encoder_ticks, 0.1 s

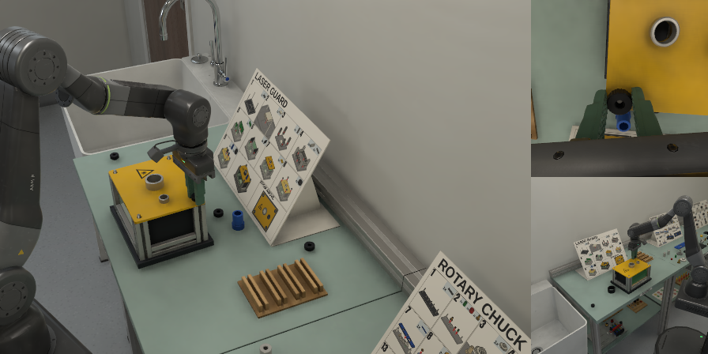R joints -4 30 86 0 64 -166, 539 -29 1024, 0 0 -100, 18 98 0, 25. Torso joints 477. Base. Camera -224 -1004 1923, 59 58 -57, 69 -72 -1
2000,2394,3025,2051,2773,164,25,477,0,0,2048

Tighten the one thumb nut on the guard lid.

2000,2395,3027,2048,2771,229,0,477,0,0,2048
